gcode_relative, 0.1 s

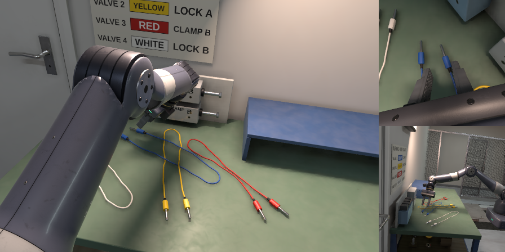R 741 41 63, 18 55 -82, 95 -30 1, 34. Base. Camera 33 -210 555, 82 13 -56, 19 -98 6

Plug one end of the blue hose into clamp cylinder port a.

G91 G1 X1.4 Y0.9 Z-5.7
